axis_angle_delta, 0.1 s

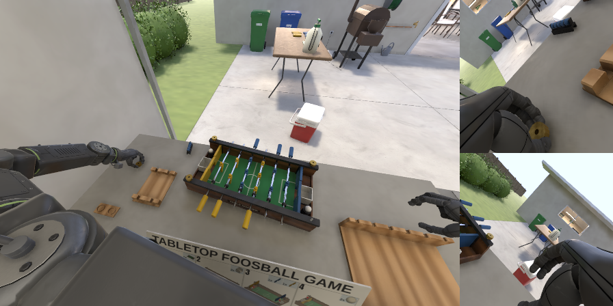R 426 -361 224, 38 14 -91, 86 32 41, 38, tips 12 14 105, 20 64 105, 5 65 105, -8 34 56, -18 33 50. L 387 609 14, 0 0 -100, -100 2 0, 16, tips 14 -27 103, 19 -55 104, 4 -56 104, -8 -34 52, -18 -33 46. Base. Camera 125 29 609, 62 24 -75, 36 -93 0

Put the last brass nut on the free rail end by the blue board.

right position: 0.0 0.0 0.0; rotation: 0.99 -0.04 0.10 0.1; gripper: 3.7; thumb: 0.0 0.0 0.0; index: 0.0 0.0 0.0; middle: 0.0 -0.1 0.0; ring: 0.0 0.0 -0.1; little: 0.0 0.0 0.0
left position: 0.0 0.0 0.6; rotation: -0.91 -0.26 0.34 0.1; gripper: 0.2; thumb: 0.0 -1.5 -0.5; index: -0.1 0.6 -0.2; middle: 0.1 0.8 -0.3; ring: 0.0 0.0 -0.2; little: 0.0 0.0 -0.2
base: 0.0 0.0 0.0
